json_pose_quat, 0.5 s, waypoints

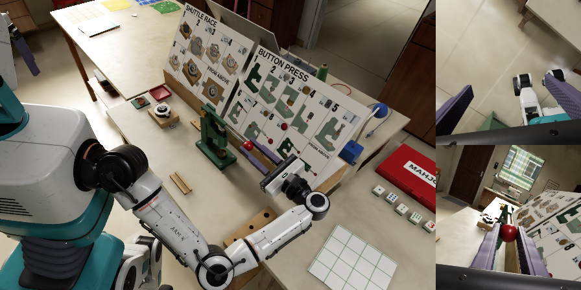R 279 -519 193, 71 70 0, 67 -68 29, 30. L 379 225 343, 0 0 -100, 0 -100 0, 128. Base. Camera -284 -491 833, 65 8 -75, 12 -99 0
{"right": {"position": [0.279, -0.519, 0.193], "rotation": [0.168, -0.609, -0.362, -0.685], "gripper": 0.030}, "left": {"position": [0.379, 0.225, 0.343], "rotation": [0.000, 1.000, 0.001, 0.000], "gripper": 0.128}, "base": [0.000, 0.000, 0.000]}

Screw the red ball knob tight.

{"right": {"rotation": [0.100, -0.570, -0.419, -0.700], "gripper": 0.027}}
